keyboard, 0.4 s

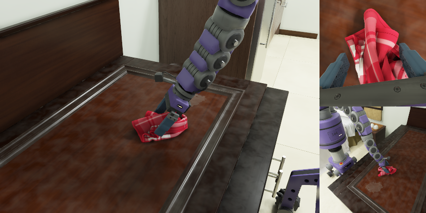R -7 547 759, -56 83 -3, -6 0 100, 94. Base. Camera 1081, 0 54 84, 100 1 0

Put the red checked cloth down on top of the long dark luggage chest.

> d24 r58 w1
